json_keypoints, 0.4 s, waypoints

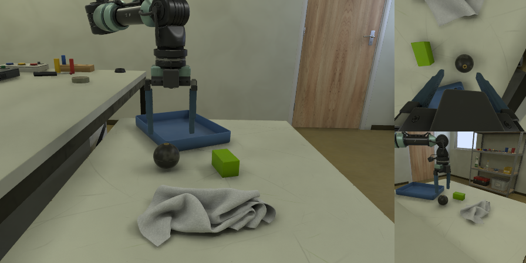R 549 59 813, -1 1 -100, 8 -100 -1, 80. Camera 1189 103 1019, -95 2 -32, 1 100 2
{"arm": {"points": [549.7, 58.4, 932.6, 544.7, 109.0, 813.0, 553.1, 9.3, 812.3]}}

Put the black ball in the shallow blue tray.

{"arm": {"points": [561.9, 46.5, 931.1, 557.3, 96.2, 811.0, 566.6, -3.4, 811.1]}}
